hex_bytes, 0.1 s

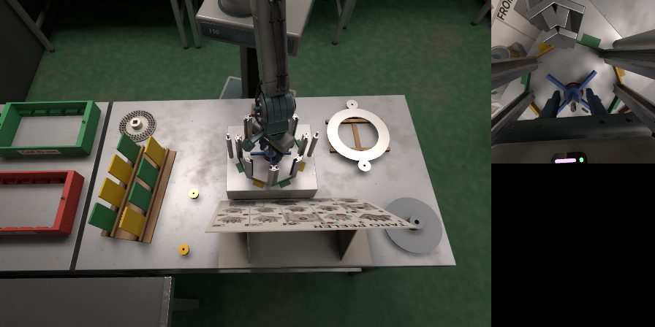R 54 757 396, 0 100 0, -71 0 70, 50. Base. Camera 848, -2 90 43, 100 3 0

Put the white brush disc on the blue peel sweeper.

7FE7FB7138008008008C4800800800
